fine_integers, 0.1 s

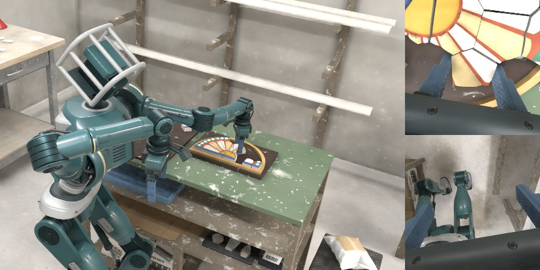R 321 -265 1137, 0 0 -100, 0 -100 0, 110. L 494 485 867, 0 0 -100, -33 94 0, 53. Base. Camera 606 -1356 1965, -13 86 -50, 98 20 8
32129,-26465,113703,-31404,1,-12,11000,49382,48496,86697,-5288,30962,-23,5321,0,0,0

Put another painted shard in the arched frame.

32139,-26451,113699,-31405,1,-7,11000,49289,48459,86498,-5153,30985,-23,6721,-2,-18,0
